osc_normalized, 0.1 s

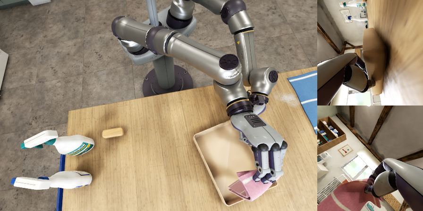R 862 -215 1163, 75 -44 -49, 53 -5 85, 3, tips 16 39 138, 23 60 140, 6 58 139, -12 53 134. L 814 -91 930, 85 -25 -46, 17 96 -21, 0, tips 17 -43 137, 23 -57 138, 6 -61 137, -12 -53 134. Camera 738 -372 1619, -36 10 -93, 56 82 -13

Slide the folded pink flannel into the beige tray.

[0.000, 0.000, 0.000, 0.000, 0.000, 0.000, 1.00, 0.000, 0.000, 0.000, 0.000, 0.000, 0.000, 0.000, 0.000, 0.000, 0.000, 0.000, 0.000, 0.000, 0.000, 0.000, 0.000, 0.000, 0.000, 1.00, 0.000, 0.000, 0.000, 0.000, 0.000, 0.000, 0.000, 0.000, 0.000, 0.000, 0.000, 0.000]
